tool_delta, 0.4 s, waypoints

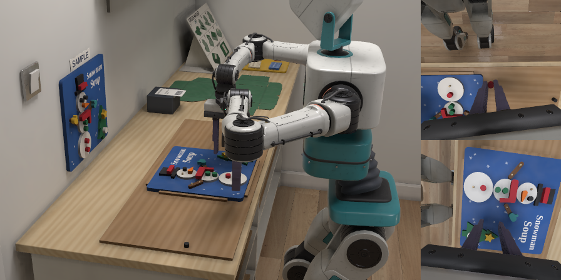R 55 826 1803, -1 100 -1, -97 -1 24, 41. L 85 820 1556, 0 100 -1, -8 -1 -100, 17. Base. Camera 1701, 0 40 92, 100 -1 0

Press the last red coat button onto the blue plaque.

R387463499501499453500 L500384500501500501498 B501500500
